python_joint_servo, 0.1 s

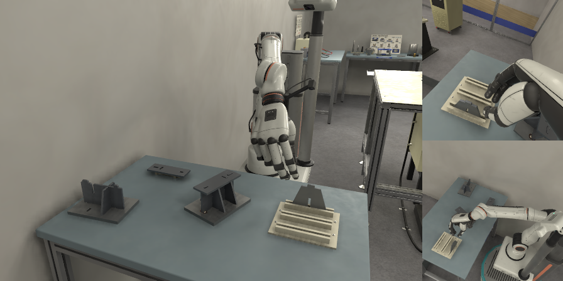R joints -14 -22 125 -2 43 5, 500 173 129, 1 33 -95, 100 -3 0, 16, tips 21 48 177, 34 85 178, 9 85 178, -14 57 93, -30 56 84. Torso joints 290. Base. Camera 1343 280 547, -86 -36 -37, -38 93 -2
arm.servo_j([-0.236, -0.384, 2.181, -0.037, 0.745, 0.095])
arm.gripper.move(0.016)
arm.move_thumb(0.021, 0.048, 0.177)
arm.move_index(0.034, 0.085, 0.178)
arm.move_middle(0.009, 0.085, 0.178)
arm.move_ring(-0.014, 0.057, 0.093)
arm.move_little(-0.030, 0.056, 0.084)
torso.move(0.290)
base.move(0.000, 0.000, 0.000)

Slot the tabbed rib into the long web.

arm.servo_j([-0.262, -0.378, 2.223, -0.022, 0.685, 0.133])
arm.gripper.move(0.017)
arm.move_middle(0.009, 0.086, 0.178)
arm.move_little(-0.030, 0.055, 0.084)
